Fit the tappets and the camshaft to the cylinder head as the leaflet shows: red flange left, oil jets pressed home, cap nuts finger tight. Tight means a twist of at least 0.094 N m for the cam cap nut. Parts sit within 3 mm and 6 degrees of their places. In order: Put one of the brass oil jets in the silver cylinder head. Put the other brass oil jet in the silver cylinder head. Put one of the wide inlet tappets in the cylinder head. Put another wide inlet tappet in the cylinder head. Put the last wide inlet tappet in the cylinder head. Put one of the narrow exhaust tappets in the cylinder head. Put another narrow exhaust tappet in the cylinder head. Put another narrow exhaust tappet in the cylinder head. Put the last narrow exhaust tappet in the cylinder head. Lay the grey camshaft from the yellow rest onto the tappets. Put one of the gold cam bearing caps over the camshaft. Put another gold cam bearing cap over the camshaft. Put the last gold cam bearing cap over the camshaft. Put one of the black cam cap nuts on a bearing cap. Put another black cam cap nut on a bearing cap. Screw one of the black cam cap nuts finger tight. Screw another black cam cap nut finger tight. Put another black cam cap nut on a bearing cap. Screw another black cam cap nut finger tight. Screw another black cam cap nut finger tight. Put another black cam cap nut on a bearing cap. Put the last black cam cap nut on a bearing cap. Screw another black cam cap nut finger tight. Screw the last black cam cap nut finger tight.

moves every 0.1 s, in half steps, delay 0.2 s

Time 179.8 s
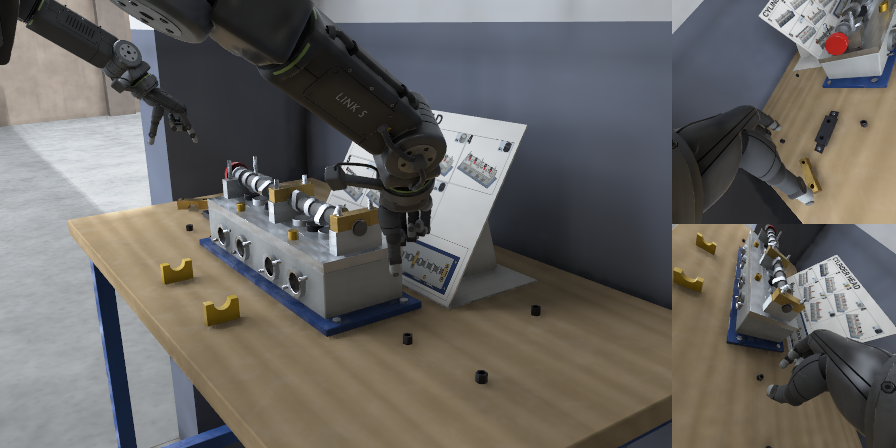C517 R516574455501600500505500600016t513519605i513560605m505536563r492533556l482533550e470489394 L407566633500600501400500497061t513511603i512411604m506463562r492466556l482467550e333481600

hold
hold
hold
R503502506
hold
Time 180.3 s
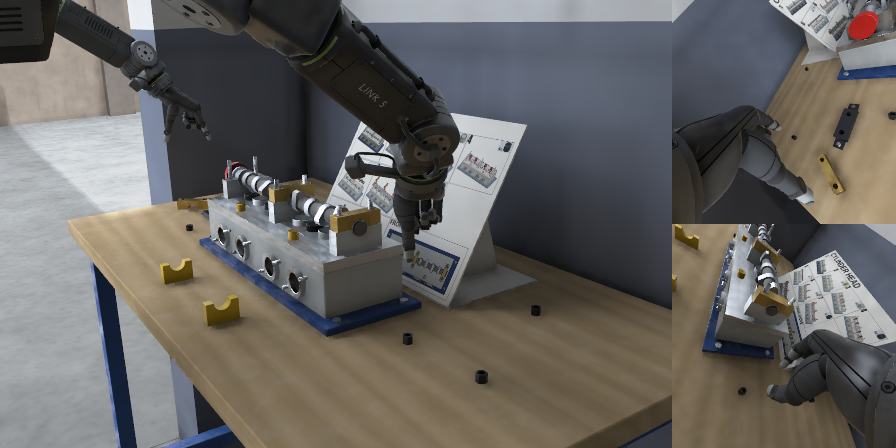C517 R520574463501600500505500600016t513519605i513560605m505536563r492533556l482533550e474488401 L410565641501600501400501497061t513511603i512411604m506463562r492466556l482467550e336480608

hold
hold
hold
hold
hold
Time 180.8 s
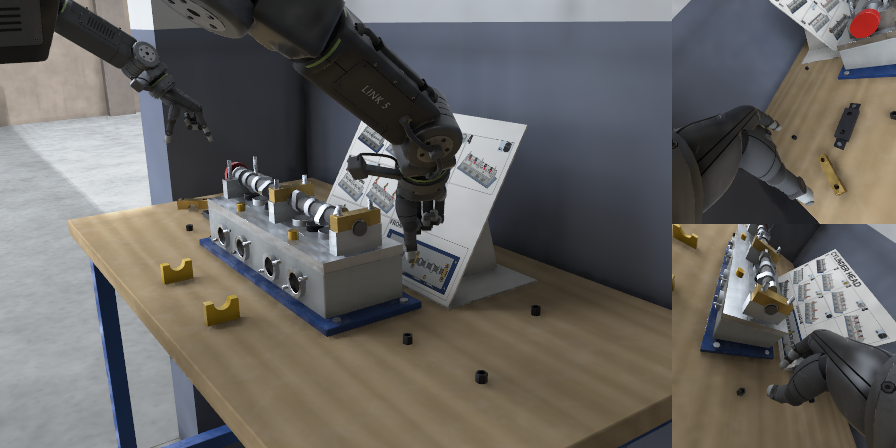C517 R521575464500600500505500600016t513519605i513560605m505536563r492533556l482533550e474489402 L411567643500600500400500497061t513511603i512411604m506463562r492466556l482467550e337481608

hold
hold
R498504500 L498504500
R496516498e500518500 L496516498e502518500
R496532496e500536502 L496532498e502536500
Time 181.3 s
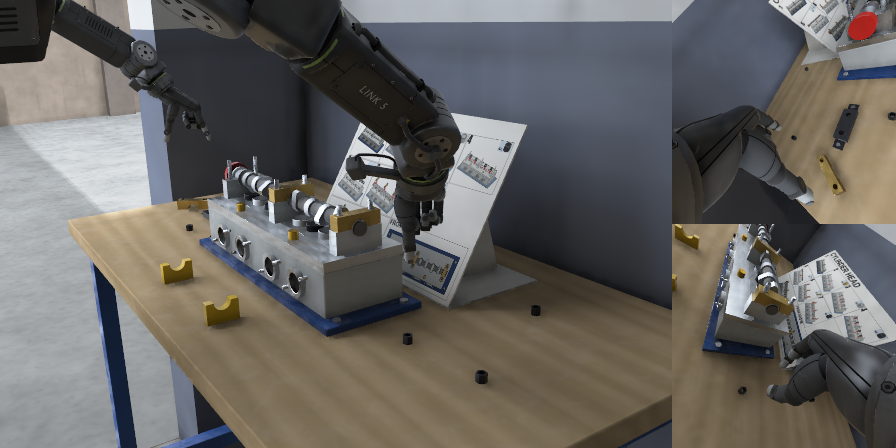C517 R521574463500600500505500600016t513519605i513560605m505536563r492533556l482533550e474489402 L411566642500600501400500497061t513511603i512411604m506463562r492466556l482467550e337481608

R498550498e501550506 L498548498e506548501
R500550500e503548506 L500550498e506548501
R500550500e504550504 L500550498e506548501
R500548500e502550502 L498548500e502550500
R498550498e500552502 L498548500e502550500
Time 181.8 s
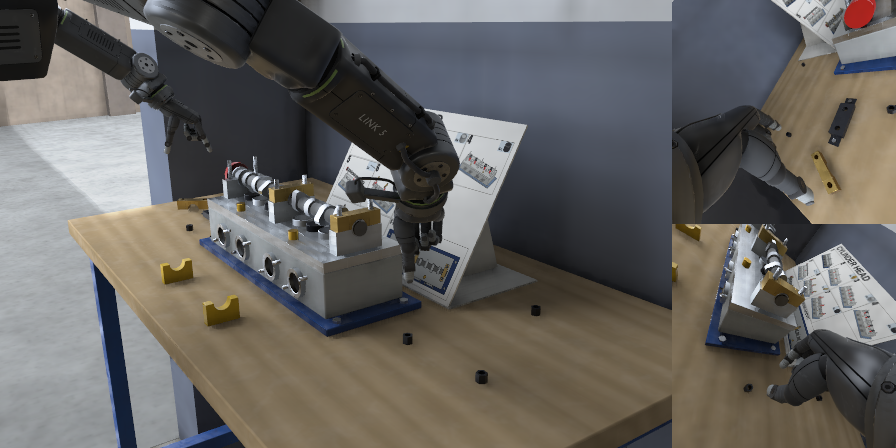C517 R520582463500600500505500600016t513519605i513560605m505536563r492533556l482533550e474496403 L411574642500600501400500497061t513511603i512411604m506463562r492466556l482467550e337488608

R496546498e500548502 L498544498e502548500
R498540498e502542502 L498540498e502544500
R498540500e502542502 L498540498e502542500
R500538500e502542500 L498538500e502542500
R498530498e500538496 L498530500e496538500
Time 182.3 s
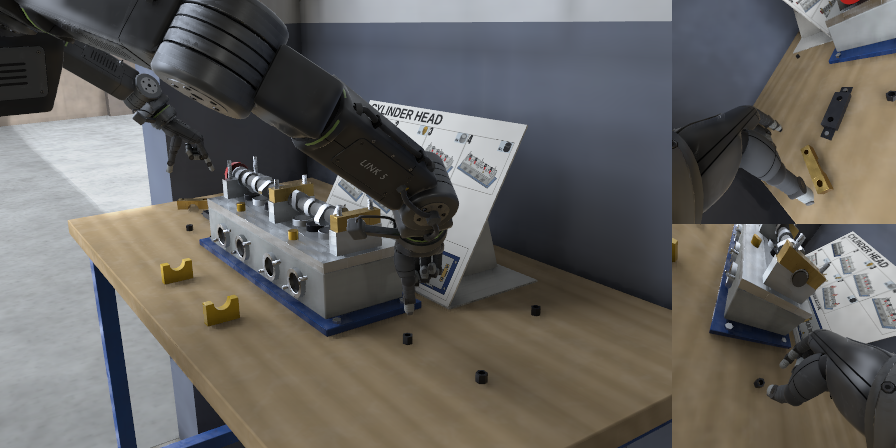C517 R520593463500600500505500600016t513519605i513560605m505536563r492533556l482533550e474507403 L411585642500600501400500497061t513511603i512411604m506463562r492466556l482467550e337499608

R498514498
hold
hold
hold
L500500498
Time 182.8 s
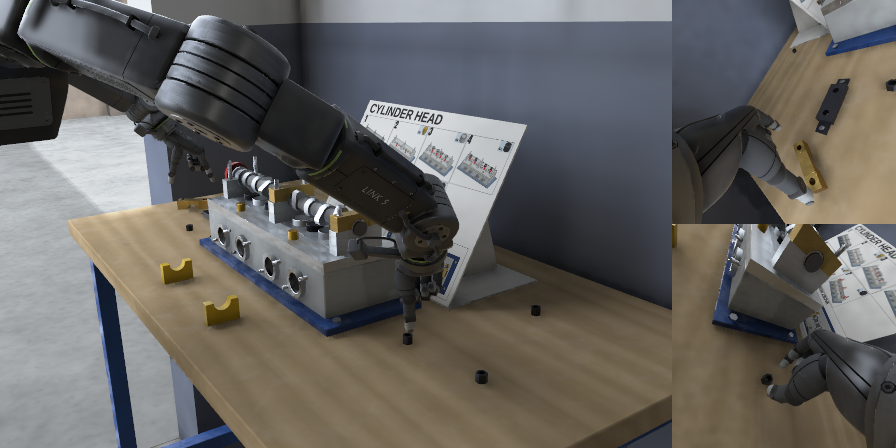C517 R521599463501600500505500600016t513519605i513560605m505536563r492533556l482533550e474513402 L411591642500600501400500497061t513511603i512411604m506463562r492466556l482467550e337505608

hold
R498496498
R498480498
R498468498
R498474500
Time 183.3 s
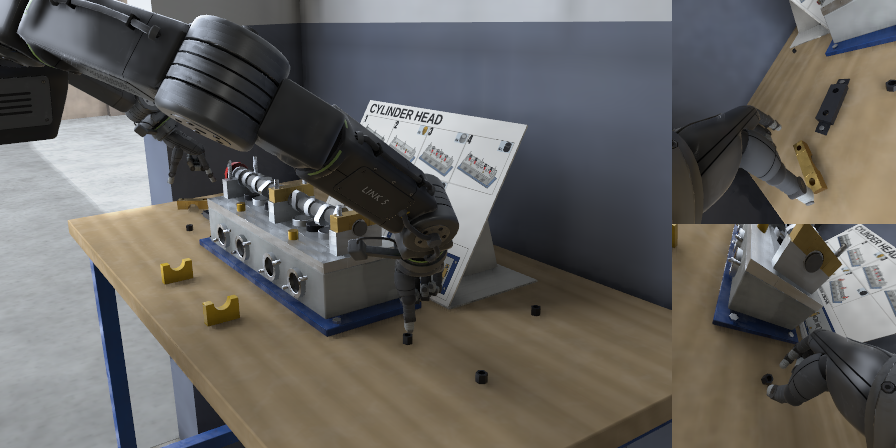C517 R521599463500600500505500600016t513519605i513560605m505536563r492533556l482533550e474513402 L411591642500600501400500497061t513511603i512411604m506463562r492466556l482467550e337505608

hold
hold
R500498498
hold
L498504498500502500500
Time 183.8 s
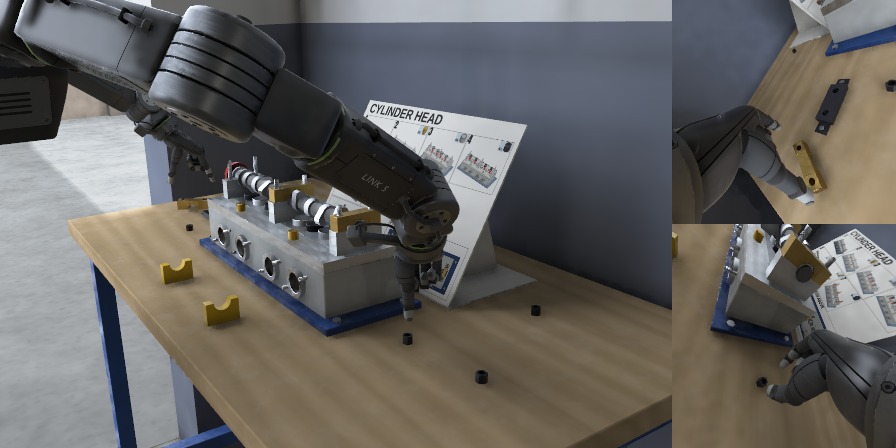C517 R520595463500600500505500600016t513519605i513560605m505536563r492533556l482533550e473511400 L411591642500600501400500497061t513511603i512411604m506463562r492466556l482467550e337505608

L498520500500510500500
L500538504500516500500
L500552504500516500500
L500554504500512500500
L498546500
L498532500500504500500
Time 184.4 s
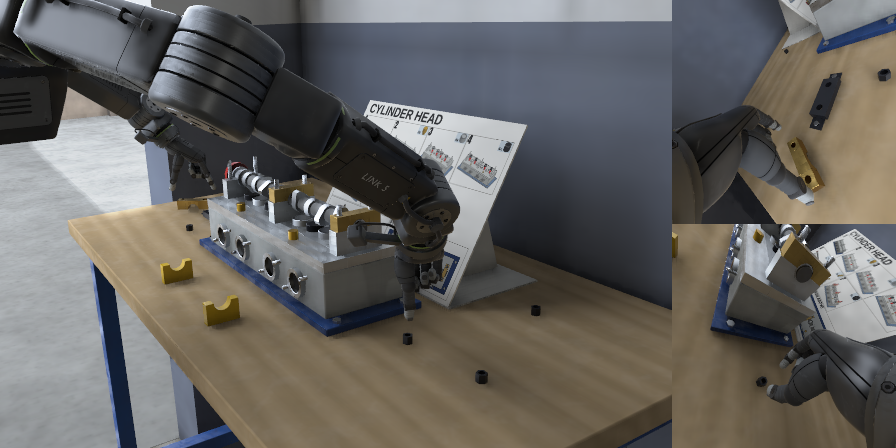C517 R521595463500600500505500600016t513519605i513560605m505536563r492533556l482533550e473511400 L411597643500600500400500505061t513511603i512411604m506463562r492466556l482467550e341509609

L498516498
L498506498
hold
L498500500t499496501i500504501
Lt499495501
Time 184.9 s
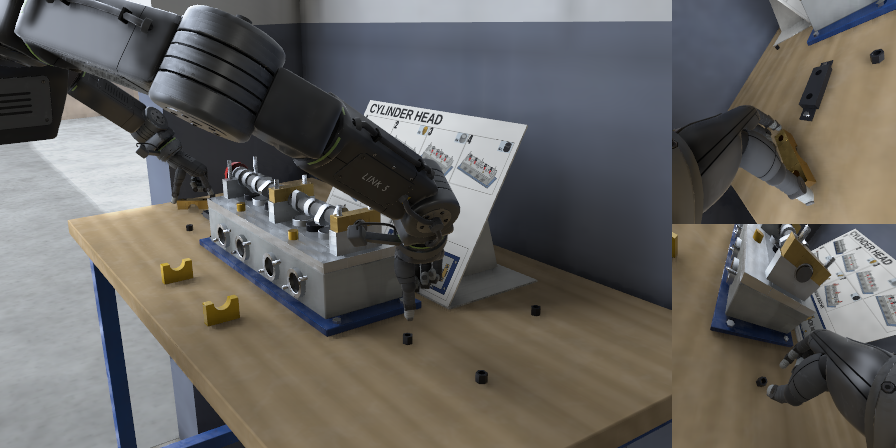C517 R521595463500600500505500600016t513519605i513560605m505536563r492533556l482533550e473511400 L411604643500600500400500508061t513511603i512411604m506463562r492466556l482467550e344514608

L500500500t500493501i501504501
Lt500493501i500506501
Lt500494500i500506500
Lt500497501i500503501
Lt500485502i500513502m500500499r500500498l500500499
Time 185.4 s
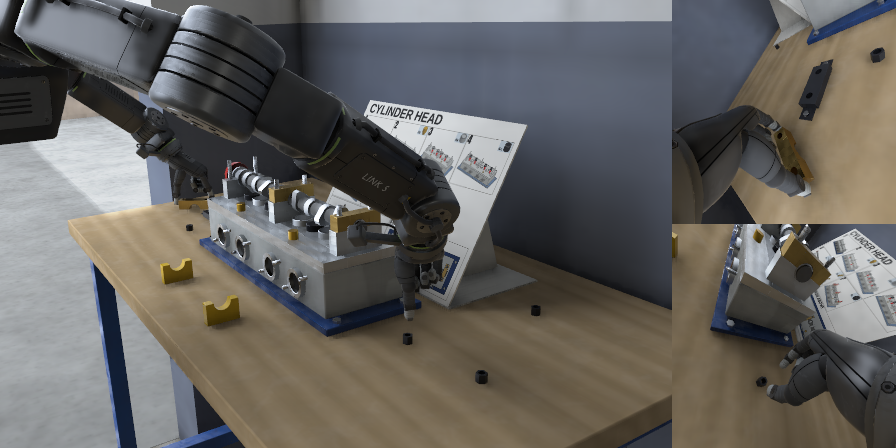C517 R521595463500600500505500600016t513519605i513560605m505536563r492533556l482533550e473511400 L411604643500600500400500508051t513504604i513418605m506463562r492466556l482467550e345514608

Lt501473501i501525502m500500497l500500498
Lt501468499i502531500r500500497
Lm500500497l501500498
Lm500500497r500500498l501500498
Li501531499r500500498
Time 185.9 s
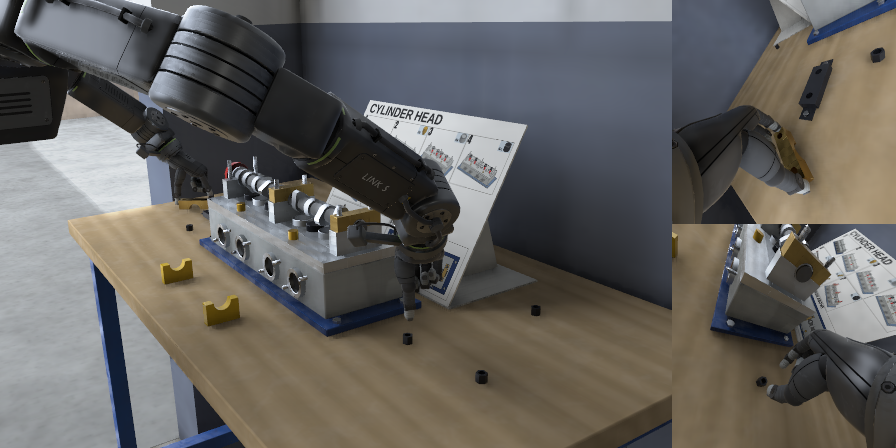C517 R521595463500600500505500600016t513519605i513560605m505536563r492533556l482533550e473511400 L411604643500600500400500508048t512502605i513419606m506463559r492466553l482467548e345514608

Lm500500497r500500498l500500498
hold
L498492496500498500500t502469499m500500498r499500498l500500498
L501472492i502530499m500500498r499500498
L510448479500494500500
L526430454500488500500
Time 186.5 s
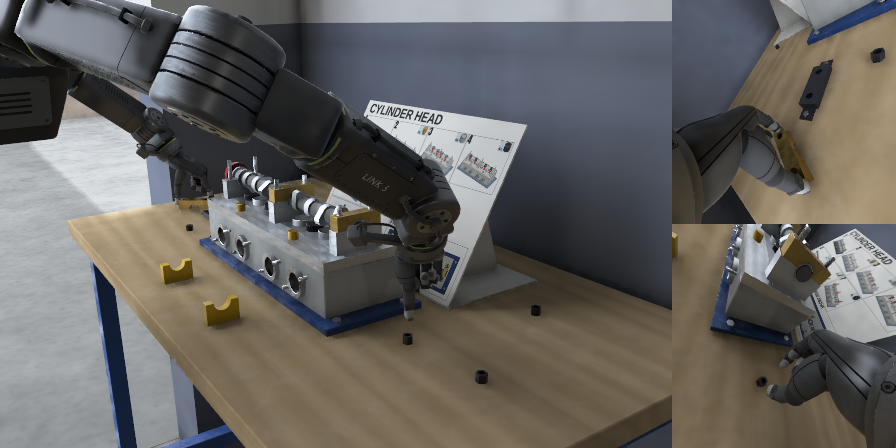C517 R521595463500600500505500600016t513519605i513560605m505536563r492533556l482533550e473511400 L411604643500600500400500508048t512502605i512420606m506463555r492466550l482467545e344514608

R498500498 L541424427500480500500m500499499r500499499l500499499
L550424410500476500500
L555424402498474500500
L557426403498474498500
L557426403498474498500
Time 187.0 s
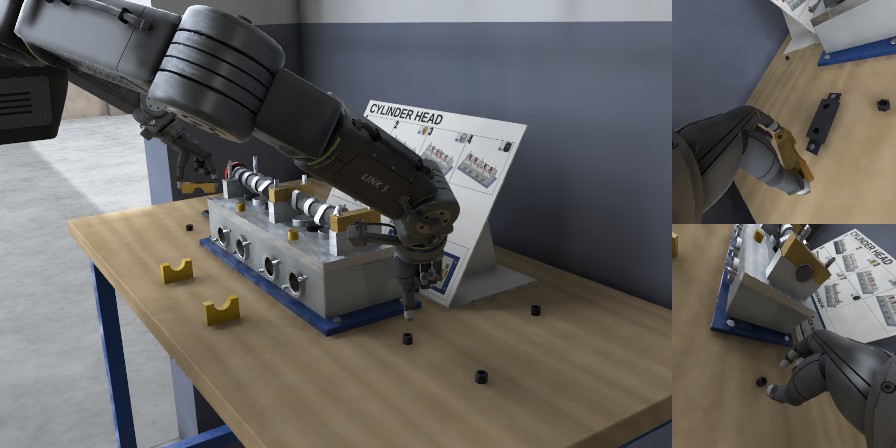C517 R520595463500600500505500600016t513519605i513560605m505536563r492533556l482533550e473511400 L417590632499600501400499497049t513502605i513420606m506462553r492466548l482466544e338504609

L557428405500472498500r500499499l500499499
L557428405500472498500
L557428403500472498500
L557430403500472500500
L557434401500472500500
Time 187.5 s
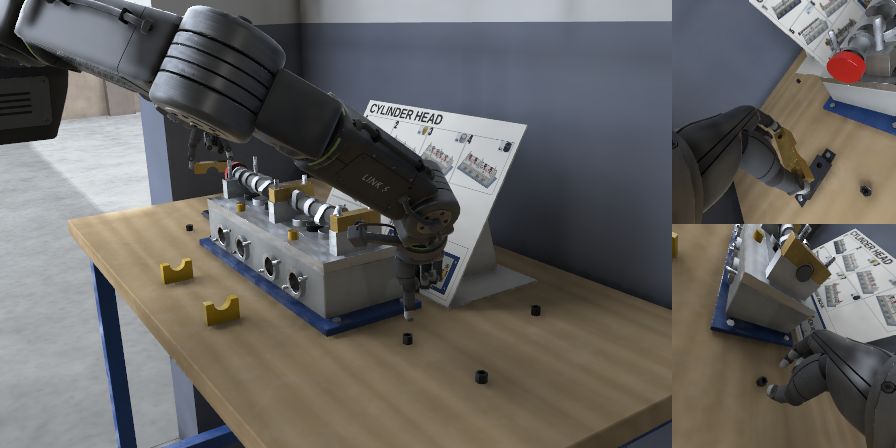C517 R521595463500600500505500600016t513519605i513560605m505536563r492533556l482533550e473511400 L430573610500600500403500476049t513502605i513420606m506462553r492465547l482465543e339500609

L557438399500472500500
L557444399498472500500e610488506
L555458404498474500500e617488498
L543480424500480500500e601494493
L527500448500486500500
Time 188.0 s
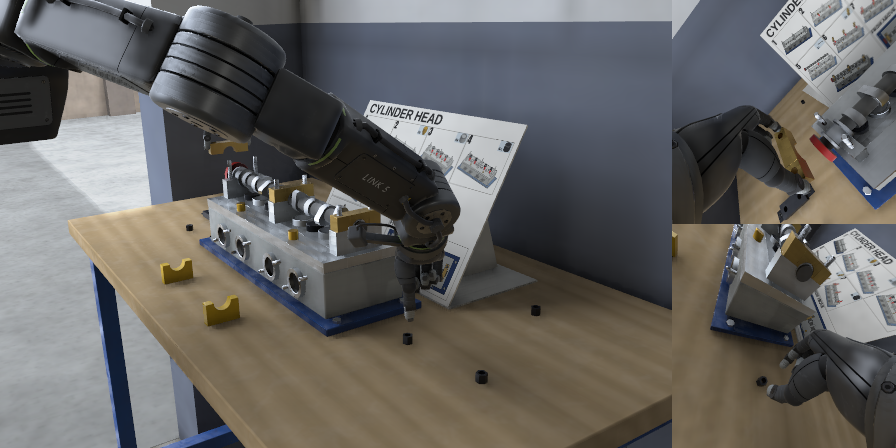C517 R521595463500600500505500600016t513519605i513560605m505536563r492533556l482533550e473511400 L444559587500600500410500455049t513502605i513420606m506462553r492465547l482465543e357499612

L512506473
hold
hold
hold
hold
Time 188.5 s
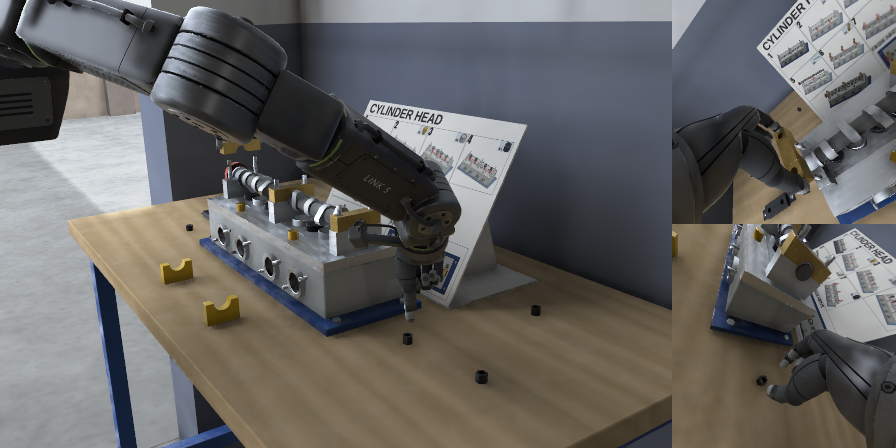C517 R521595463500600500505500600016t513519605i513560605m505536563r492533556l482533550e473511400 L451557576500600500416500446049t513502605i513420606m506462553r492465547l482465543e372498610

hold
L500506502500500498500
L502514502
L500518502
L500514502500498500500
L498512500
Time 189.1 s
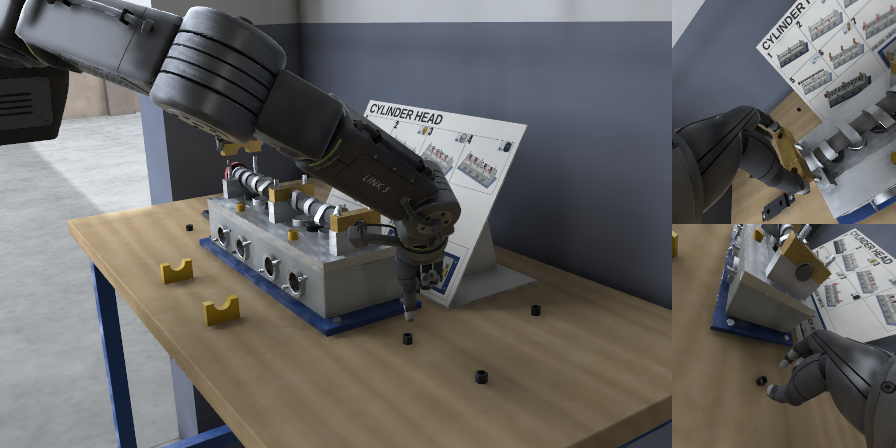C517 R521595463500600500505500600016t513519605i513560605m505536563r492533556l482533550e473511400 L451558576500600500416500446049t513502605i513420606m506462553r492465547l482465543e372499610

L498510500
L496508500
hold
hold
hold
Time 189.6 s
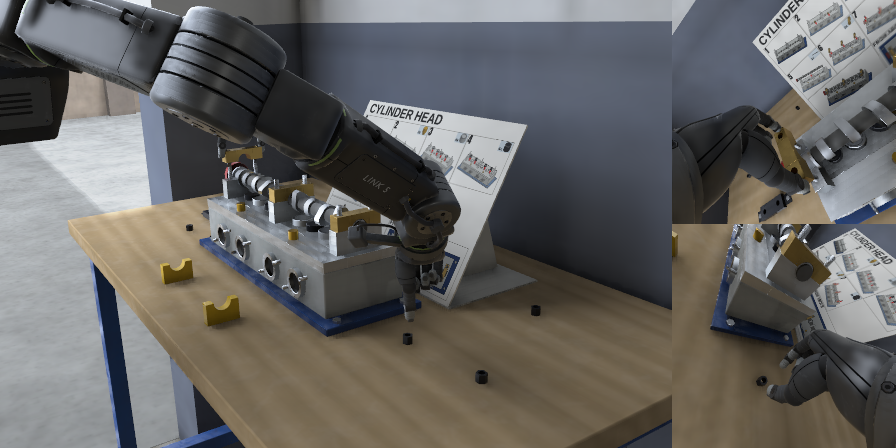C517 R521595463500600500505500600016t513519605i513560605m505536563r492533556l482533550e473511400 L451561576500600500416500446049t513502605i513420606m506462553r492465547l482465543e373501610

R498496500500490500500 L498514500t503465498i501533498r500499500
R498494500500480500500 L498530500t503463497i502535498
R498492500500468500500 L498536500t503462497
R498492502500462500500 L498532500t502462497i502536498
R500490502500460500500 L496526500
